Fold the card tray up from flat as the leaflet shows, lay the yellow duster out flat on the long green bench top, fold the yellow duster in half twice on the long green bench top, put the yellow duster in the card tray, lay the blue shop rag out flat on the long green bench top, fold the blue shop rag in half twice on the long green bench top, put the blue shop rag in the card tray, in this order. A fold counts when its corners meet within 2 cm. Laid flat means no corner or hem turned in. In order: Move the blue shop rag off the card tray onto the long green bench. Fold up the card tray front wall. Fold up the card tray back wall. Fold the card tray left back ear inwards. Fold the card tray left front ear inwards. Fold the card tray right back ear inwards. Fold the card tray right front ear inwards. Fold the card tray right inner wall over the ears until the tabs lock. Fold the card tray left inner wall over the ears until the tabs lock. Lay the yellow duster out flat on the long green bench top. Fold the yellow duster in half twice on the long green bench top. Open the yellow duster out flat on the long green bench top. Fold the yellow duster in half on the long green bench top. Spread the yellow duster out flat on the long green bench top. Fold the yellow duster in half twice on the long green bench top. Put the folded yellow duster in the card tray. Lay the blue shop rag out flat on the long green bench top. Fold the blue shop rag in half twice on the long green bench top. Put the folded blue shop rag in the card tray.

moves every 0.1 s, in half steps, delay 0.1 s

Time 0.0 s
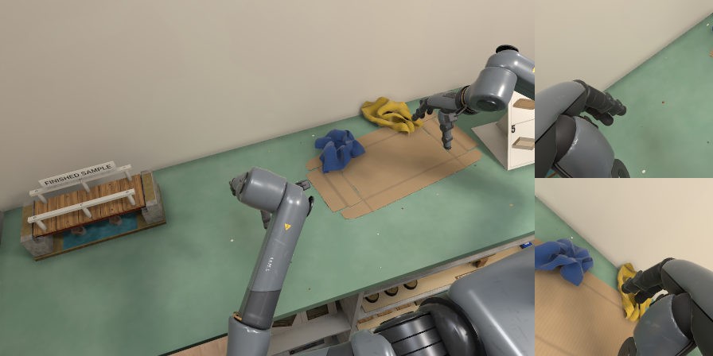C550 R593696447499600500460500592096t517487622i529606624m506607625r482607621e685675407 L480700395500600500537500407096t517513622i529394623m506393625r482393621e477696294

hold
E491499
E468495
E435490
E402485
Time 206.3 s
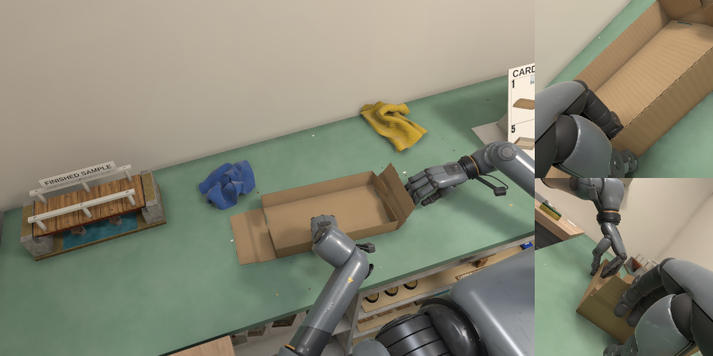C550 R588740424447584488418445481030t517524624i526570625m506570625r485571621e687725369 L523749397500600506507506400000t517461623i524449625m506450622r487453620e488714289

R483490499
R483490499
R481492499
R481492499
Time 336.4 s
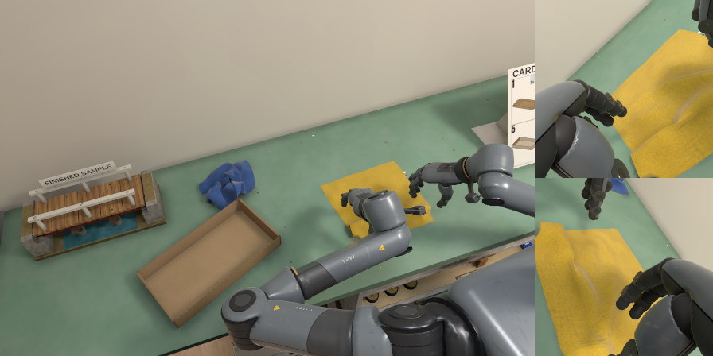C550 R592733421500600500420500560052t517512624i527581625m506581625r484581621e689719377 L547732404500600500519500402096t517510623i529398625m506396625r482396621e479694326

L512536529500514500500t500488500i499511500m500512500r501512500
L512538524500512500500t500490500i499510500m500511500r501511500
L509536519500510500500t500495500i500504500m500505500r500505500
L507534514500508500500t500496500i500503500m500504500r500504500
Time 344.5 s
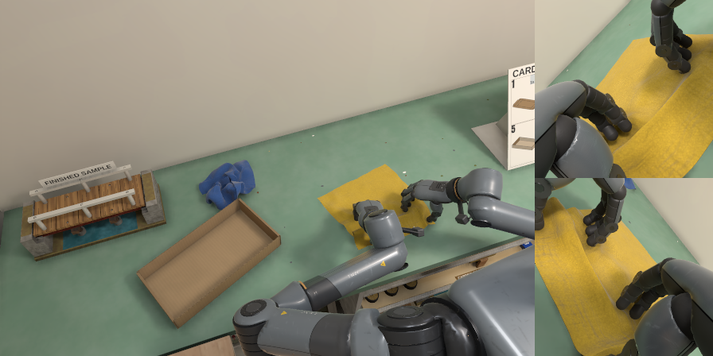C550 R589749420495600504420494559052t517513624i527581625m506581625r484581621e690723368 L553749408499600506503506400058t517493623i527419625m506418624r484419621e483703325

R513504501 L509504484t501493501i500504500m500501500r500504500
R512504503 L509504484t501477499i499511499m500504499r500505500
R512504503 L509504484t500497501i500499500m500501500r500499500
R514504504t499498500 L508506486t500498500i500501500m500501500r500498500
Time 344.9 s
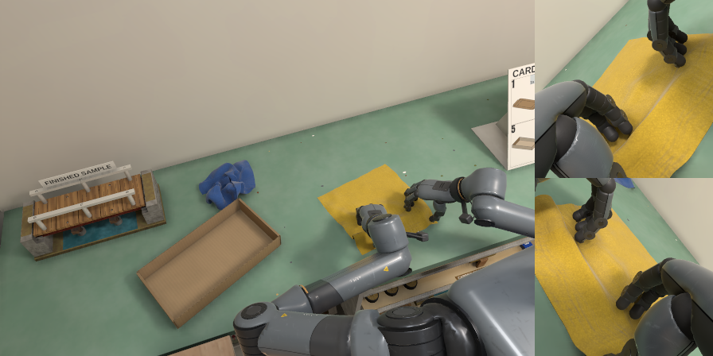C550 R591749421495600504420493559051t518514624i527581625m506581625r484581621e692722367 L555749404499600506503506400044t517483623i526426624m506420624r485423621e483704323

R514504504 L508504486t500507501i501493501m500498501r500496500
R512504503 L509506484t500505500i500497500
R512504503 L509504484t500505501m500499500r500499500
R510504502t499498500 L507506488t500505501
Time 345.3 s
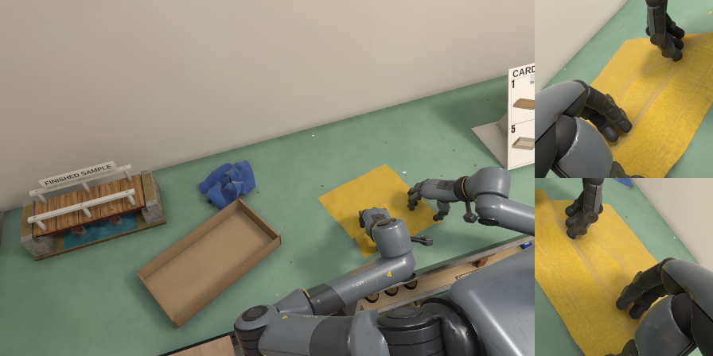C550 R594750421495600504420493559051t517513623i527581625m506581625r484581621e694720366 L557749401500600506503506400050t516486623i527420625m506419625r484419621e483705322

hold
L501506498
Lt501503500
hold
R501498503500502500500 L498500499503498499500
R500488504500504500500 L498490499504496500500
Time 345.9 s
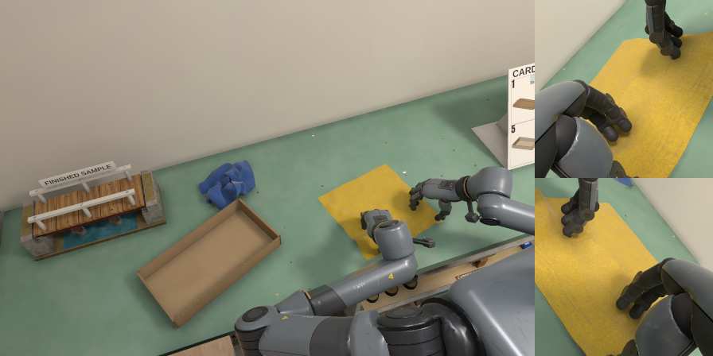C550 R595750421495600504420493559052t517513623i527581625m506581625r484581621e695720365 L558749400500600506503506400052t516488624i527419625m506419625r484419621e483706322

R497472507500506500500 L497476501506492500500
R494460515498512499500t500501500 L495464502506488500500t500499500
R492458525497516497500 L488462502506482500500t500498500
R490464535497520497500 L482466501502476501500
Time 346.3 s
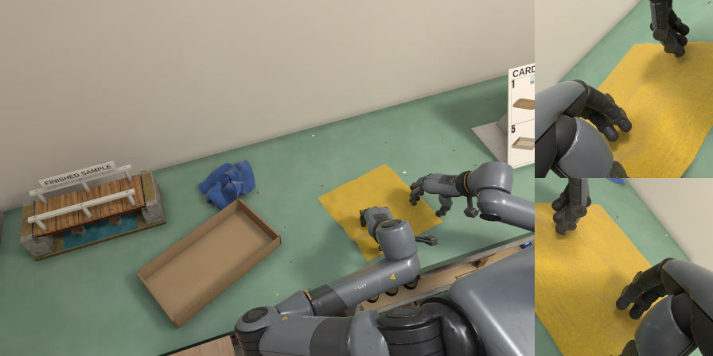C550 R594744423495600503423494564053t516512623i527581625m506581625r484581621e693720368 L557744400499600510509510401054t517490624i527419625m506419625r484419621e484706322

R489472541497522497500 L478474502498474499500t500498500
R488476545497524497500 L477478503496474500500e505498515
R489476543498524499500 L477482503496476500500
R490478539498522499500 L479484504497478501500
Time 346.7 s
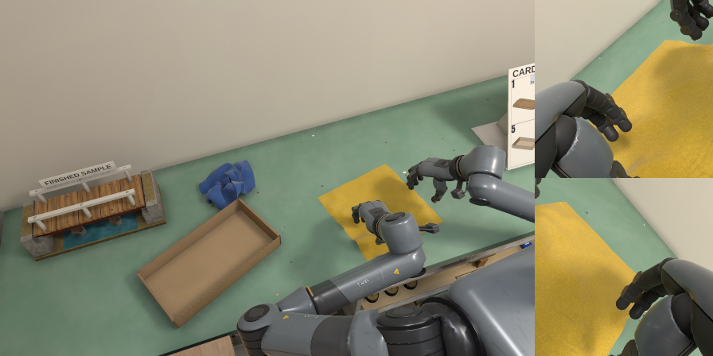C550 R592738431498600501435498576052t516512623i527581625m506581625r484581621e686722377 L552738401498600509527509404052t517488624i527419625m506419625r484419621e485707324

R493484532499518497500 L482488501498480499500
R495488524499512497500 L488490502498486499500
R496492514500508500500 L494494500498492499500
R498496506500504500500
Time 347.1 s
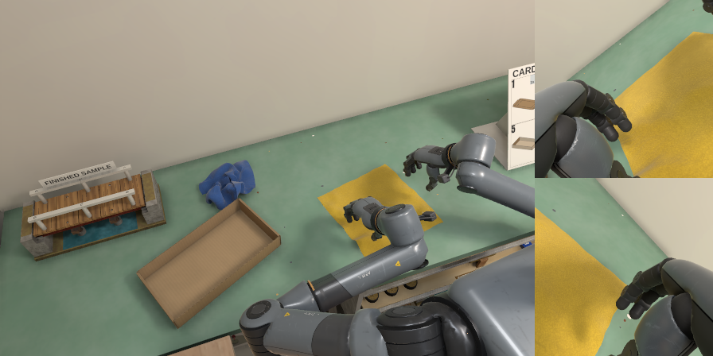C550 R591734438500600500445500584052t516512623i527581625m506581625r484581621e679722383 L549736401497600507540507409052t517488624i527419625m506419625r484419621e486707326

L498498499499498502500
hold
L500500500500500500500
R498502499 L498502504
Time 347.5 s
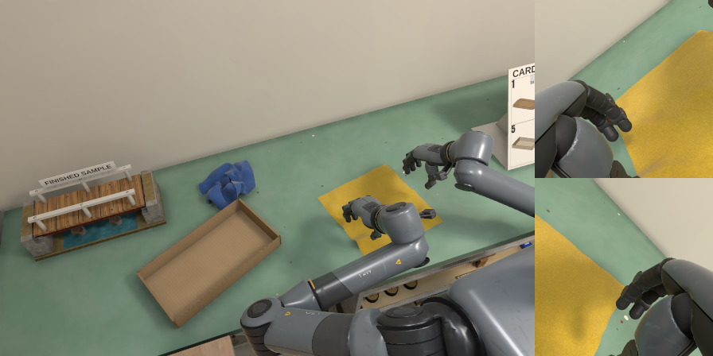C550 R590734439500600500447500585052t516512623i527581625m506581625r484581621e678722384 L548735401497600506542507410052t517488624i527419625m506419625r484419621e486707326

R496502498 L494502510498500499500
R490504498 L488502519496500498500
R486508498 L484504528496500498500
R483510499 L483504532496500498500
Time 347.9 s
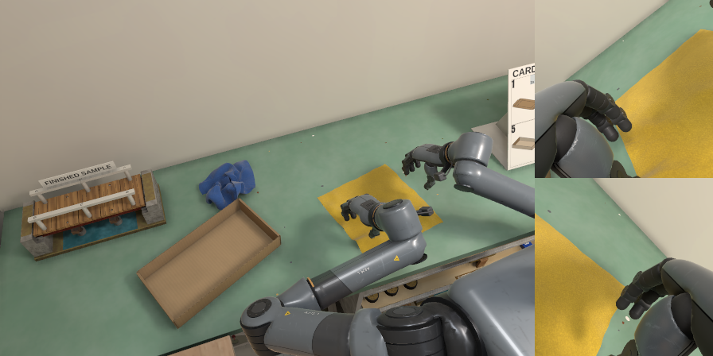C550 R589734439500600500447500585052t516512623i527581625m506581625r484581621e678722384 L547735403497600505542506409052t517488624i527419625m506419625r484419621e486707327

R483510499 L483504532495500496500
R484508498 L483502530e495490511
R486508498 L486502529496500498500
R487506499 L488502523496500498500
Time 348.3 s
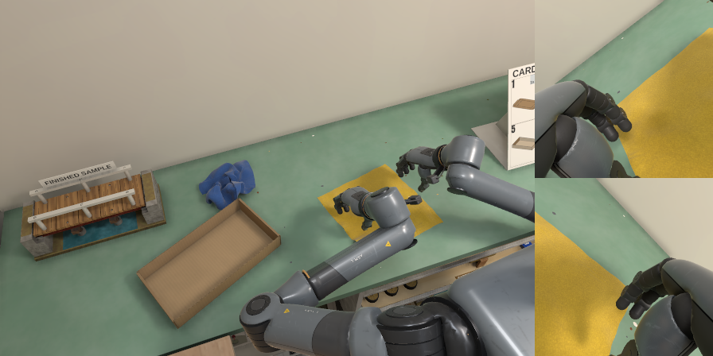C550 R586736439500600500447500585052t516512623i527581625m506581625r484581621e675723385 L543736410499600502542502409052t517488624i527419625m506419625r484419621e486705329

R489504500498498499500 L490502518
L494502510
R499500497500500500500 L498500504500500500500
R501500498
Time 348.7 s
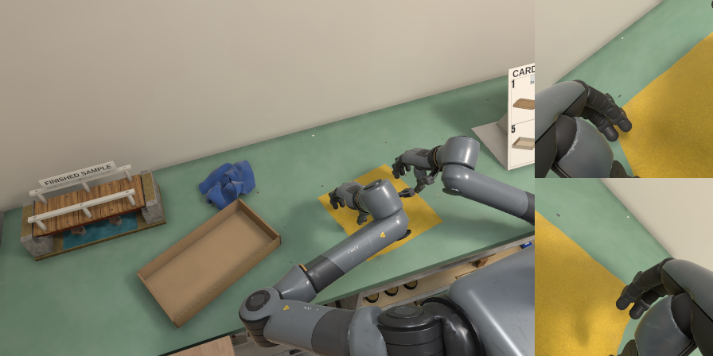C550 R583737439500600499446501584052t516512623i527581625m506581625r484581621e673723386 L541737414500600500542500409052t517488624i527419625m506419625r484419621e486705330

L500500500
hold
R500504500 L498504499
R500510500 L500510500
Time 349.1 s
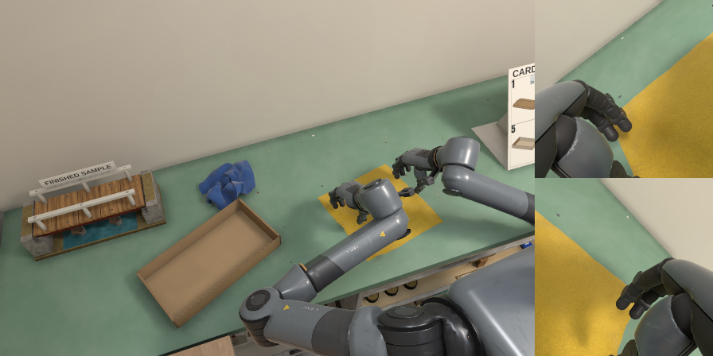C550 R583737438500600499446500584052t516512623i527581625m506581625r484581621e673724386 L541737414500600500542500409052t517488624i527419625m506419625r484419621e486705331

R500516500 L500516500
R500522500 L500522500
R502526501 L499526502
R499528502 L499528502
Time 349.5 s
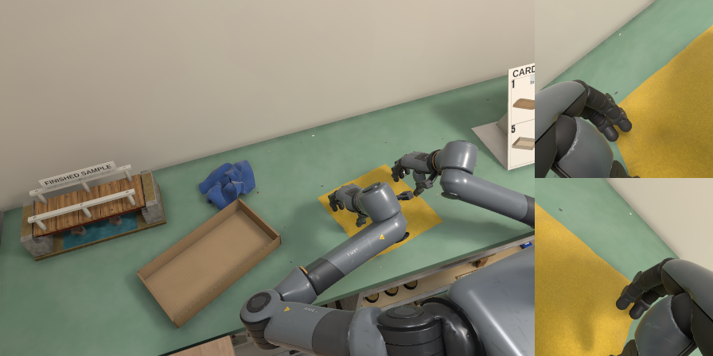C550 R584741438500600499446501584052t516512623i527581625m506581625r484581621e674724385 L541741414500600500542500409052t517488624i527419625m506419625r484419621e486706330

R500528500 L500528500
R500524500 L498526499
R500520500 L498520499
R500514500 L499514502500500500500
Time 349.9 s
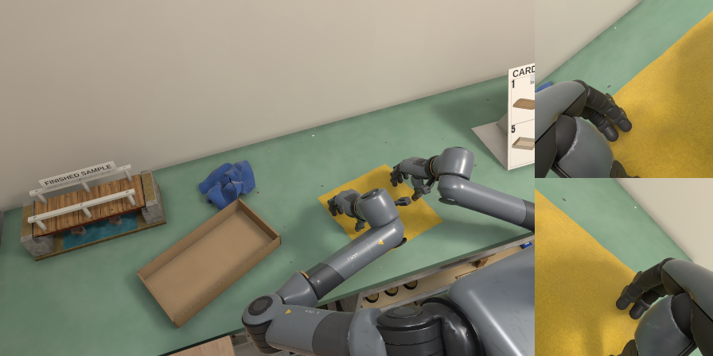C550 R584747439500600499446501584052t516512623i527581625m506581625r484581621e675725383 L541746414500600500542500409052t517488624i527419625m506419625r484419621e487708328

R500508500 L499508502
R500504500 L500504500
hold
hold
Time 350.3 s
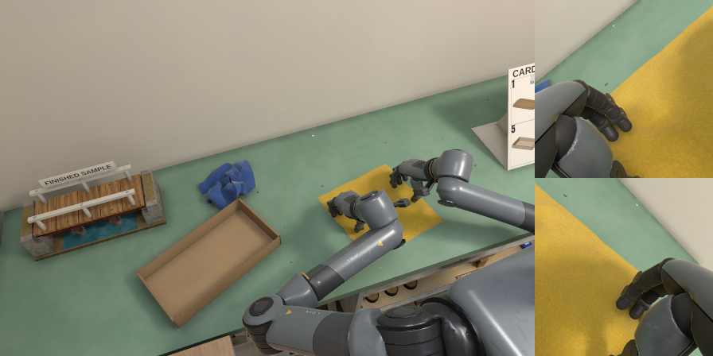C550 R583749439500600499446501584052t516512623i527581625m506581625r484581621e675726382 L541748415500600500542500409052t517488624i527419625m506419625r484419621e487708328

hold
R500504500 L500504500
R500510500 L500510500
R500514500 L501514498
R500512500 L500512500
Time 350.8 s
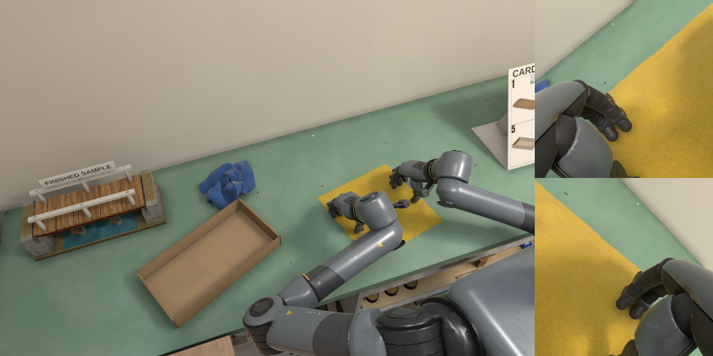C550 R583750439500600499446501584052t516512623i527581625m506581625r484581621e675726382 L541749415500600500542500409052t517488624i527419625m506419625r484419621e487709328

R501512498 L500512500
hold
L500510500
R499510502t501499500
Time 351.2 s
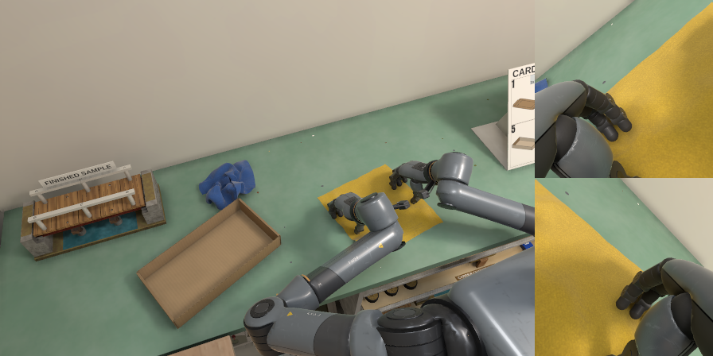C550 R583750438500600500446500584051t516513623i527581624m506581624r484581621e675726381 L541750415500600500542500409052t517487624i527419625m506419624r484419621e488709328

L500508500
Rm500500501 Lt500500499
hold
Rt502500501
Ri500501501
Ri500501500m500501501 Lt500500501m500499501
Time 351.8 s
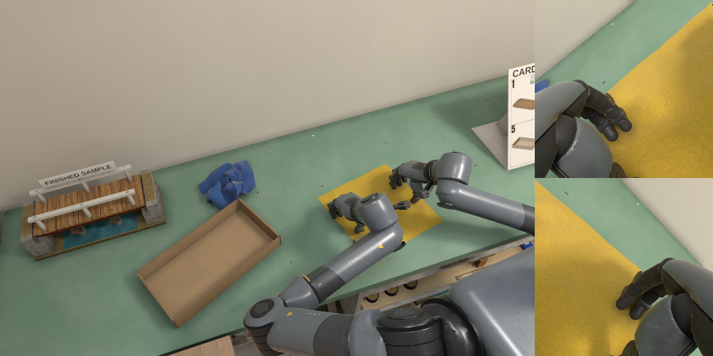C550 R583750439500600500446500584052t516512623i527580624m506580624r484581621e675726381 L541750415500600500542500409052t517487623i527419625m506419624r484419621e488709328

R502508501 L498508499500500500500
hold
L499508502499500502500
hold
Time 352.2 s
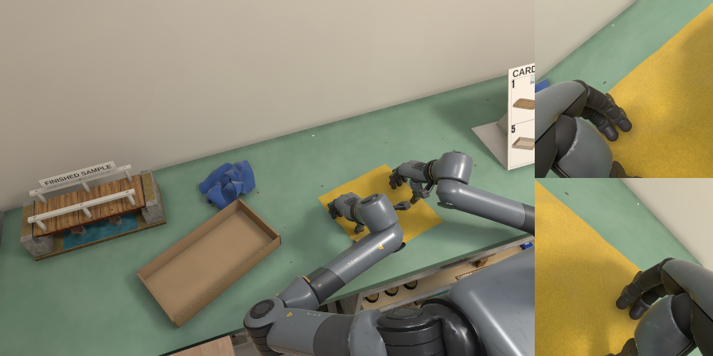C550 R583750439500600500446500584052t517513624i527581624m506581625r484581621e675726381 L541750415500600501542501409051t517487624i527419625m506419625r484419621e487709327

L497510501500500500500
L498510499t501501500
R500508500
Rt500499499m500501500
Rt500504499i500495500m500495500r500495500 Lt500495500i500505500m500506500r500505500
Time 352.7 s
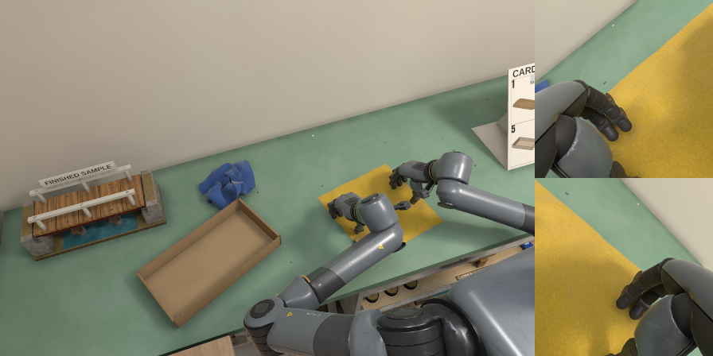C550 R583750439500600500446500584052t517513624i527581624m506581625r484581621e675726381 L541750415500600501542501409052t517487624i527419625m506418625r484419621e488709328

L498508499
Rt499505500r500495500 Li500505500r500505500
R500508500t499504500i500495500m500495500r501494500 L497508501i500505500m500506500r500505500
Rt500504500m500495500r500494500 Lt500495500i500505500m500506500r500505500
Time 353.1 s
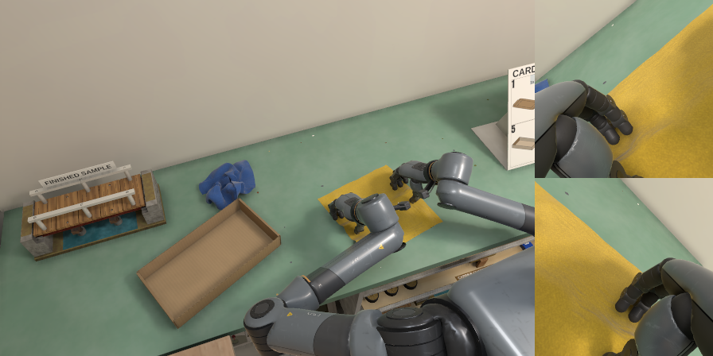C550 R583750439499600500446500584044t517516623i526577625m506576624r485576621e675726381 L541750414500600501542501409045t517486624i526424625m506424625r485424621e488709327

Rt500504500i500496500m500495500r501494500 Li500505500m500506500r500505500
R501510503t500504500i500496500m500496500r501494500 Lt500495500i500505500m500506500r500505500
Rt500504500i500496500m500496500r501494500 Lt500494500i500505500m500506500r500505500
R501508503t500504500i500496500m500496500r501494500 L498506504i500505500m500506500r500505500
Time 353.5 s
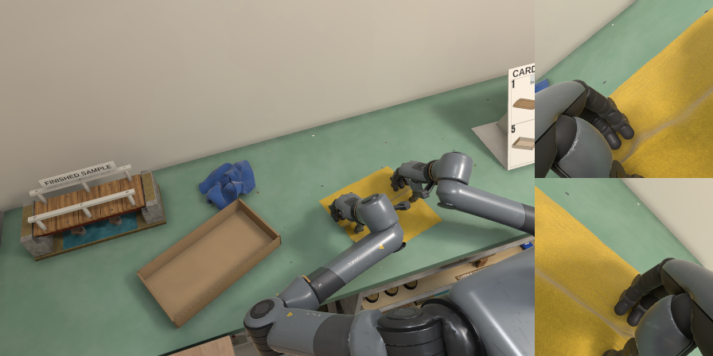C550 R583750438499600500446500584036t517519623i526572624m506571624r486568621e675726381 L541750414500600501542501409037t516485624i526431625m506431625r485430621e488709327

Rt500504500i500496500m500496500r501494500 Lt500493500i500505500m500506500r500505500
Rt500504500i500496500m500496500r501494500 L497508503t501493500i500505500m500506500r500505500
Rt500505500i500496500m500496500r501494499 L497508501t501492500i500505500m500506500r500505500
Ri500496500m500496500r501494499 Lt501491500i500505500m500506500r500505500
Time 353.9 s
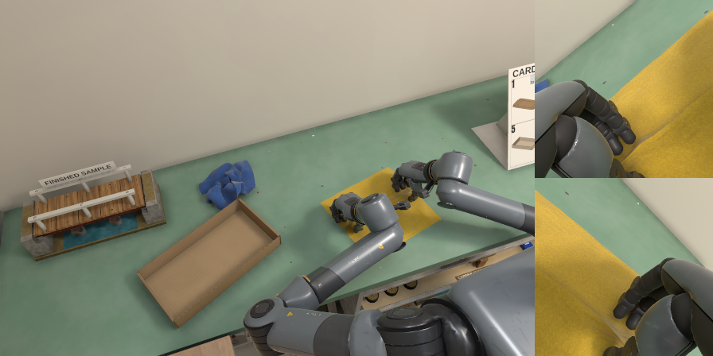C550 R583750439500600500446500584028t516522623i525568624m506566624r486561621e675726381 L541750414500600501542501409028t516482624i525437625m506439625r486436621e488709328

Rt500505500i500496500m500496500r501494500 Lt501491499i500505500m500506499r500505500
Rt501505500i500496500m500496500 L497506503t500490499i500505500m500506499r500505500
R499510502t501506500i500496500m500496500r500495500 Lt500491499i500505500m500506500r500505500
Rt501506500i500496500m500496500r501494500 L498506504t500493500i499505500r500505500
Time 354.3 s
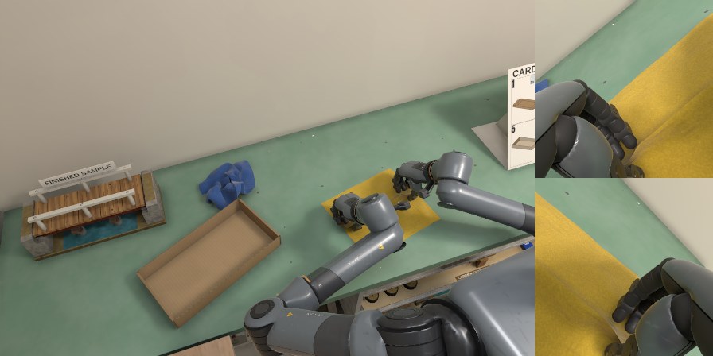C550 R583750438500600499446500584020t516526624i525563624m506561624r487554621e675726381 L541750414500600501542501409013t516474624i524443625m506446624r486442621e488709327

R500508500t500506500i500496500m500496500r501494500 L499508502t500494500i499506500m500505500r500505500
Rt500506500i500496500m500496500 Lt501493500i499506500m500504500r500505500
Rt500506500i500495500m500495500 Lt501492500i499506499r500505500
Rt501506500i500495500m500495500 L497508503t501491500r500505500
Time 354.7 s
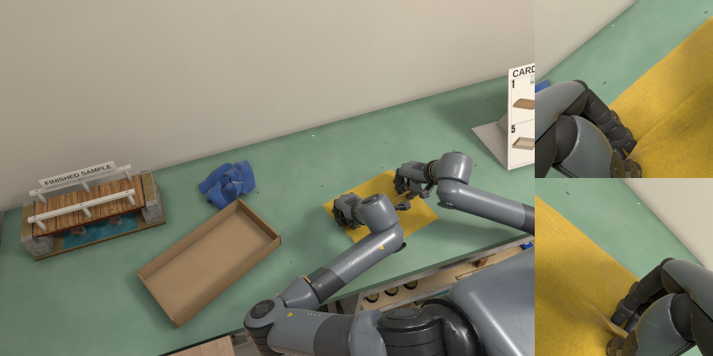C550 R583750438500600499446500584010t516531624i525558625m506556624r487548621e675726381 L541749414500600501542501409004t516470624i524448625m506451625r487448621e488709327

R500508504t501507500i500495500m500495500 Lt501490499
Rt501507500i500495500m500495500 Lt501493498
Rt500507500i499495500m500494500 Lt501487496i500506498m500504498
Rt500502499i499494499 Lt502482494i499509496m500505497
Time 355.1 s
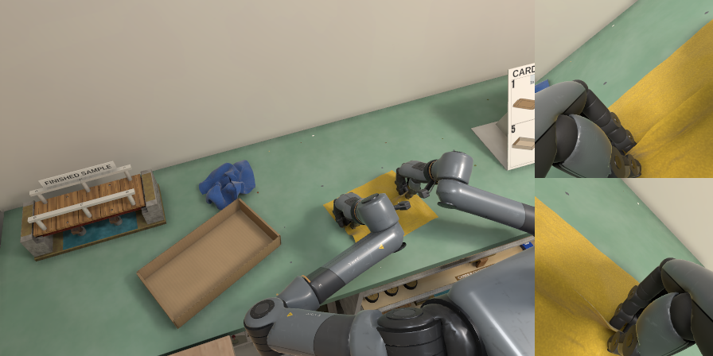C550 R583750438500600499446500584001t517535625i524553625m506552625r487548621e675726381 L541749414500600501542501409000t516467625i524450625m506451625r487452621e488709327

Rt500508498i500496499m500497499 Lt502478493i499511495m500506497
Rt501516495i499493497m500495497
Rt502522493i499491496m500494496
Rt502523493i499490496 L499508502498500499500
hold
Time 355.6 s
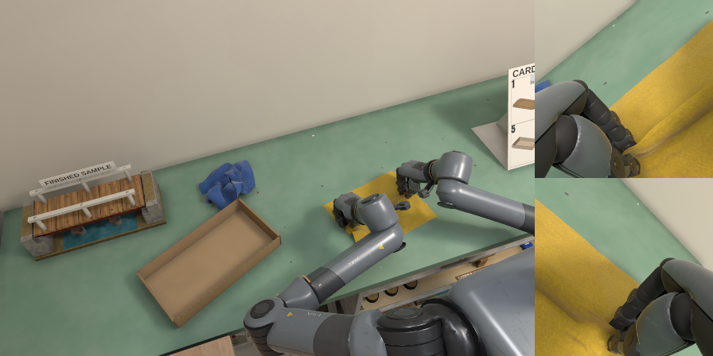C550 R583750439500600500446500584000t517536625i524551625m506551625r487548621e675726381 L541749415500600501542501409000t516466624i524450625m506452625r487452621e488709328

hold
L498506499
R499502502 L498500499
R499492502 L497490501
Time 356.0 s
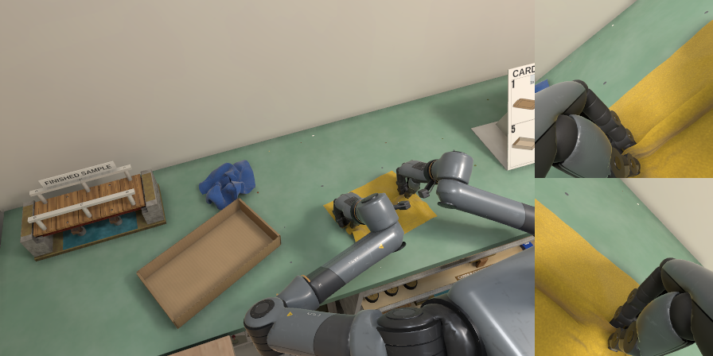C550 R583750438500600500446500584000t517537625i524552625m506552626r487548621e675726381 L541749414500600501542501409000t516466624i524450625m506451625r487452621e488709328

R499478502 L499476502
R500466500 L500464500
R501462498 L501460498
R502460501 L500460500
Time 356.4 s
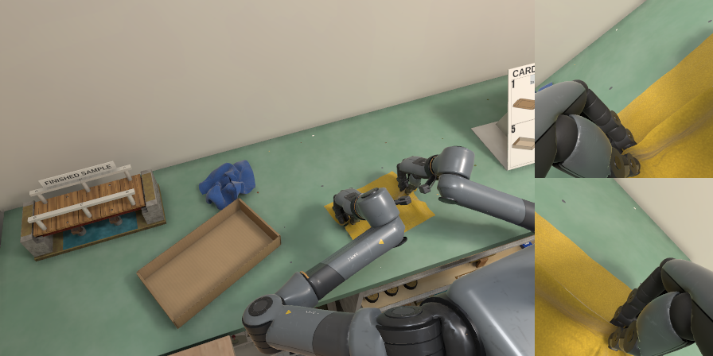C550 R583745439500600499446501584000t517538625i524552625m506552626r487548621e674725383 L541744415500600500542500409000t516466624i524450625m506451625r487452621e487708328

R502462501 L499462502497500501500
R500464500 L497462501
R500462500 L500462500498500499500e494482510
R500462500 L500462500
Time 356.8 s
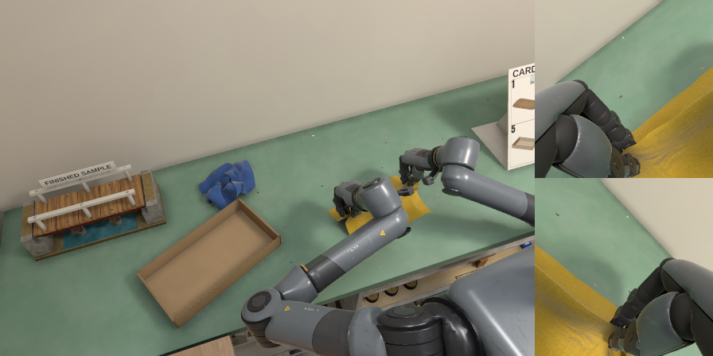C550 R583736439500600499446500584000t517538625i524552625m506552626r487548621e673724386 L541735415500600499542500409000t516466624i524450625m506451625r487452621e487706331

R500462500 L498462499
R500462500 L500464500
R500466500 L500466500
R500470500 L500470500
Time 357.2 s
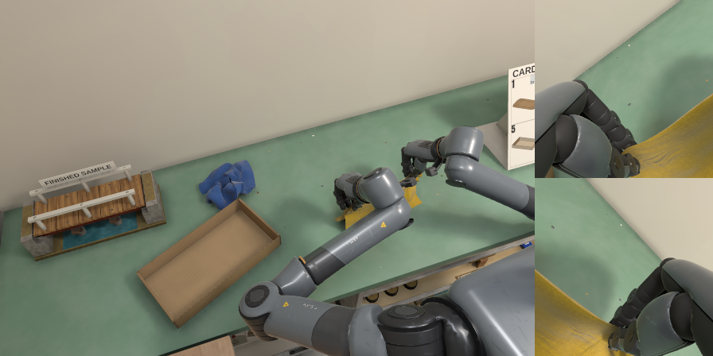C550 R584728439500600499446500584000t517538625i524552625m506552626r487548621e671722389 L541727415500600499542499409000t516465624i524450625m506451625r487452621e486703333

R502476501 L500478500498500499500
R502482501 L500484500
L500492500
R500498500
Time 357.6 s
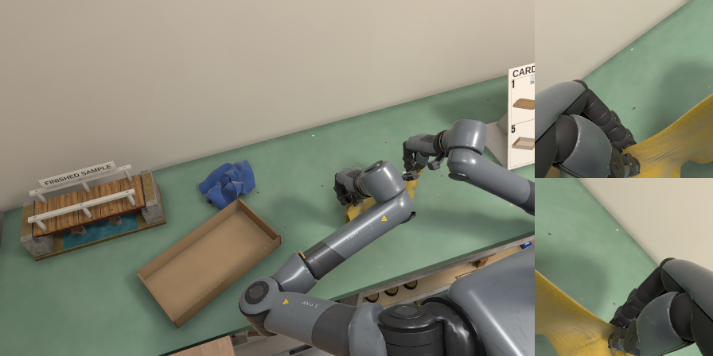C550 R584724439500600499446500584000t517538625i524552625m506552626r487548621e670721391 L541723415500600499542498409000t516465624i524450625m506451625r487452621e486701335

hold
hold
hold
hold
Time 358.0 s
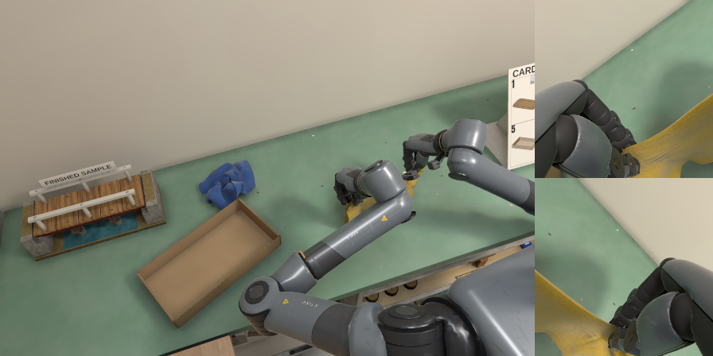C550 R584724439500600499446501584000t517538625i524552625m506552626r487548621e669721391 L541723415500600498542498409000t516465624i524450625m506451625r487452621e486701335

hold
hold
hold
hold
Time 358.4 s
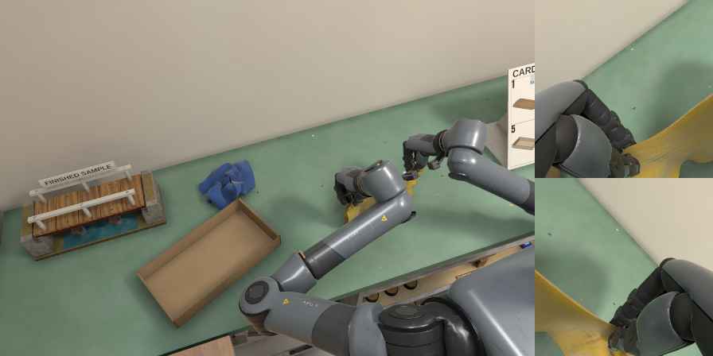C550 R584724439500600499446501584000t517538625i524552625m506552626r487548621e669721391 L541723415500600498542498409000t516465624i524450625m506451625r487452621e486701335

hold
hold
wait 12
R502486501 L499486497
R504472502500502500500 L497472497502500501500
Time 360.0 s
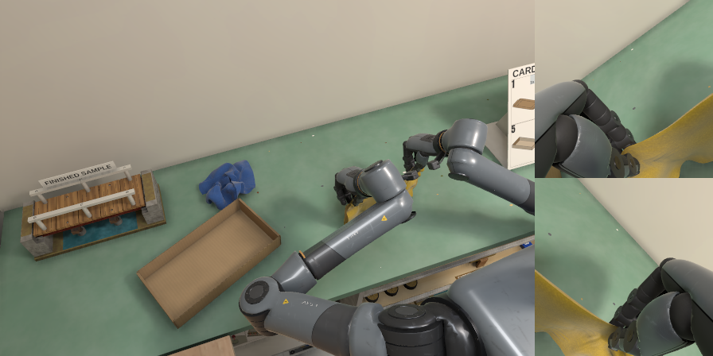C550 R584724439500600499446501584000t517538625i524552625m506552626r487548621e669721391 L541723415500600498542498409000t516465624i524450625m506451625r487452621e486701335

R504464502502502501500 L496466498
R504466502 L496468498
R504480502 L496480498
R502492501
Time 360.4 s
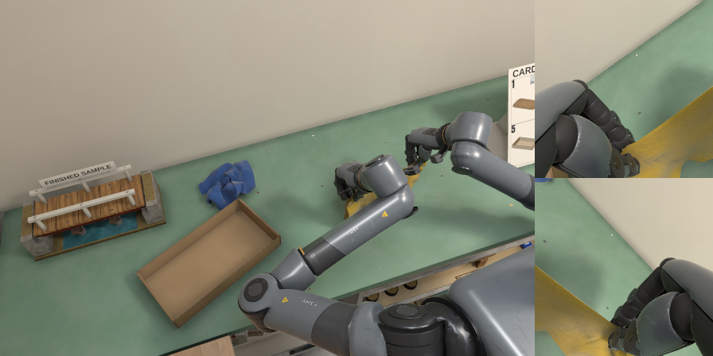C550 R584717439499600500447500585000t517538625i524552625m506552626r487548621e668719394 L540717414500600499542499409000t516465624i524450625m506451625r487452621e486700336

R502498501
hold
hold
hold
R500508506 L497508503
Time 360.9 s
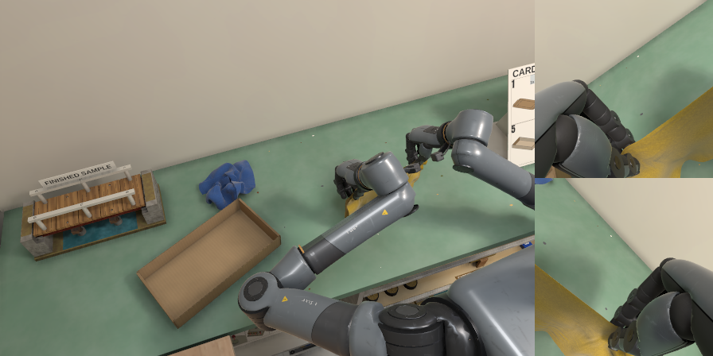C550 R584716439499600500447500585000t517538625i524552625m506552626r487548621e667719394 L540716414500600499542499409000t516465624i524450625m506451625r487452621e486699336

R496516509 L494518508
R494524515499500497500 L490526513498502499500
R492530520497500497500 L488530519496502498500
R487530525494500498500 L486530522494500498500
